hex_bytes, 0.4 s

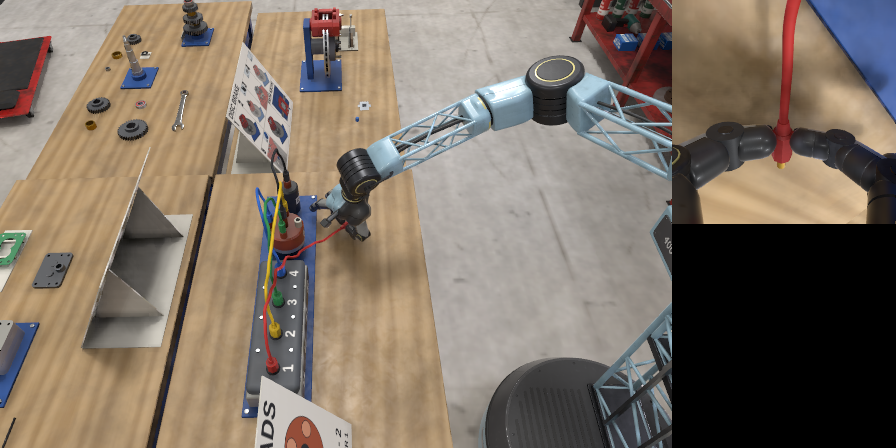R -10 1051 876, -13 96 23, -66 -26 71, 9, tips 0 -18 157, 30 99 174, 0 15 160, -30 101 174. Camera 1928, -3 77 64, 100 3 0

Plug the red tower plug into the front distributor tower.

7E885F6BD800800800FFF8008008008007CA8188008008008007DC808
